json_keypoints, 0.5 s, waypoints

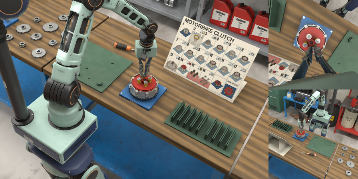R 487 -83 1001, 1 0 -100, -65 76 -1, 9. Base. Camera -550 -662 2113, 59 36 -72, 56 -83 5
{"arm": {"points": [486.3, -82.9, 1121.2, 496.8, -94.1, 1001.3, 477.9, -72.0, 1001.1]}, "base": [0.0, 0.0, 0.000]}

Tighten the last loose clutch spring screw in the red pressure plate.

{"arm": {"points": [488.6, -82.9, 1098.3, 494.4, -90.7, 978.2, 482.0, -74.9, 978.3]}}
